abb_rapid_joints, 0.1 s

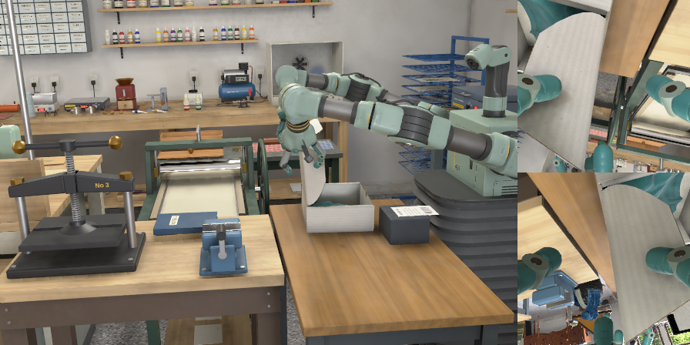R joints 114 34 -104 56 -73 106 37, 598 -182 224, -2 59 -80, -68 58 45, 74, tips 0 -45 147, 39 22 147, -39 22 147. L joints 112 17 -105 38 -72 114 25, 619 88 224, -11 -58 -80, 76 47 -45, 74, tips 0 45 147, 39 -22 147, -39 -23 146. Torso joints 261. Base. Camera 834 1603 622, -6 -96 -27, -100 7 -3
T_ROB_R: MoveAbsJ [114.3,33.7,-104.0,56.3,-72.8,106.0,37.3], vmax, fine, tool0;
T_ROB_R: g_MoveTo 74.1;
T_ROB_R: Set_thumb [0.0,-45.2,146.7];
T_ROB_R: Set_index [39.0,22.4,146.6];
T_ROB_R: Set_middle [-39.0,22.5,146.6];
T_ROB_L: MoveAbsJ [111.6,16.9,-105.2,38.4,-72.0,113.7,25.1], vmax, fine, tool0;
T_ROB_L: g_MoveTo 74.2;
T_ROB_L: Set_thumb [0.0,45.2,146.6];
T_ROB_L: Set_index [38.9,-22.5,146.7];
T_ROB_L: Set_middle [-38.9,-22.9,146.4];
Set_torso [260.9];
Set_base [0.0,0.0,0.0];

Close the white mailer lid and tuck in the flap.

T_ROB_R: MoveAbsJ [114.4,34.1,-103.7,57.3,-72.7,105.0,39.0], vmax, fine, tool0;
T_ROB_R: g_MoveTo 74.2;
T_ROB_R: Set_index [39.4,22.2,146.6];
T_ROB_R: Set_middle [-39.3,22.5,146.7];
T_ROB_L: MoveAbsJ [111.6,17.3,-105.0,39.3,-71.9,113.0,26.1], vmax, fine, tool0;
T_ROB_L: g_MoveTo 74.4;
T_ROB_L: Set_thumb [0.0,46.0,146.5];
T_ROB_L: Set_index [39.3,-22.3,146.7];
T_ROB_L: Set_middle [-38.5,-22.8,146.4];
Set_base [0.2,0.1,0.0];
